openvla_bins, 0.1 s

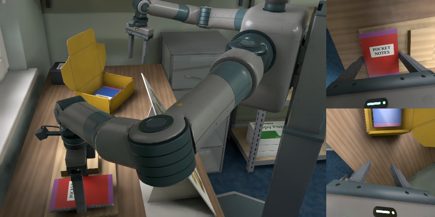R -127 -247 1587, -12 84 53, -83 -38 40, 70. L -228 233 920, -3 87 50, -16 -50 85, 123. Base. Camera 1492, 3 -87 -50

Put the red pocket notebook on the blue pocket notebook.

128 128 128 128 128 128 140 128 117 123 128 128 128 199 128 128 128
